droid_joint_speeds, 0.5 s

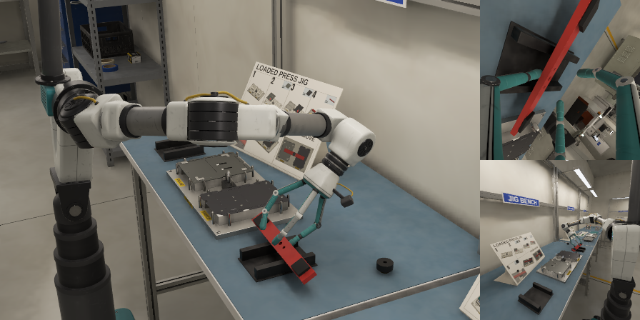R joints 120 60 -130 85 120 -114 -157, 405 -500 920, -69 3 -73, -73 3 69, 69, tips 0 -41 199, 36 21 200, -35 21 199. Torso joints 290. Base. Camera -158 -1678 1693, 34 85 -40, 92 -39 -3

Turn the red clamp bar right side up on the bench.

[0.30, 0.43, 0.06, 0.54, -0.24, 0.12, 0.21, 0.61, 0.000, 0.000, 0.000, 0.000, 0.000, 0.000, 0.000, 0.000, 0.000, 0.000, 0.000, 0.000, 0.000]
